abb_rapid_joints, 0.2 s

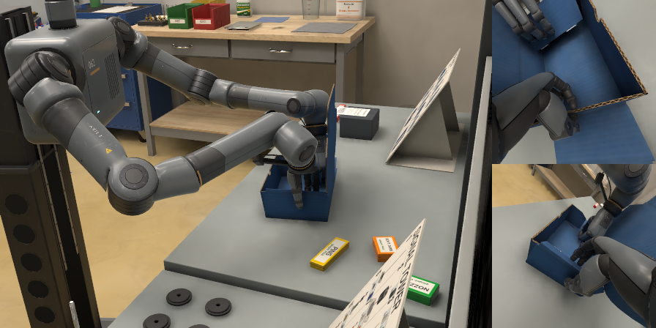R joints 40 33 -37 88 74 -69 -44, 598 -58 855, 5 3 -100, 14 99 3, 40, tips 18 28 123, 27 84 125, 6 84 125, -16 80 121. L joints 45 27 -39 70 60 -80 -48, 627 152 803, -2 35 -94, -15 93 35, 0, tips 13 -30 109, 24 -44 103, 6 -45 63, -14 -43 56. Torso joints 655. Base. Camera 616 -1233 1477, -11 91 -41, 99 10 -5
T_ROB_R: MoveAbsJ [40.3,32.7,-37.3,87.8,74.3,-69.3,-43.6], vmax, fine, tool0;
T_ROB_R: g_MoveTo 40.4;
T_ROB_R: Set_thumb [17.6,27.5,122.9];
T_ROB_R: Set_index [27.0,84.4,124.8];
T_ROB_R: Set_middle [5.6,84.4,124.6];
T_ROB_R: Set_ring [-15.6,80.1,121.1];
T_ROB_L: MoveAbsJ [45.3,27.5,-39.1,70.3,59.5,-80.1,-48.1], vmax, fine, tool0;
T_ROB_L: g_MoveTo 0.0;
T_ROB_L: Set_thumb [13.5,-30.1,109.3];
T_ROB_L: Set_index [23.8,-43.8,103.4];
T_ROB_L: Set_middle [5.6,-45.0,63.4];
T_ROB_L: Set_ring [-13.6,-43.3,56.3];
Set_torso [655.1];
Set_base [0.0,0.0,0.0];

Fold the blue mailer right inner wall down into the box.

T_ROB_R: MoveAbsJ [40.7,32.3,-37.4,86.7,74.7,-69.6,-43.9], vmax, fine, tool0;
T_ROB_R: g_MoveTo 36.5;
T_ROB_R: Set_thumb [17.3,27.6,123.0];
T_ROB_R: Set_index [27.0,81.3,124.8];
T_ROB_R: Set_middle [5.6,81.8,124.5];
T_ROB_R: Set_ring [-15.6,79.2,120.9];
T_ROB_L: MoveAbsJ [45.2,26.8,-39.8,68.6,59.4,-79.4,-48.7], vmax, fine, tool0;
T_ROB_L: g_MoveTo 0.4;
T_ROB_L: Set_thumb [20.9,-58.8,91.3];
T_ROB_L: Set_index [22.8,-30.3,94.0];
T_ROB_L: Set_middle [5.6,-45.0,63.5];
T_ROB_L: Set_ring [-13.5,-43.2,56.3];
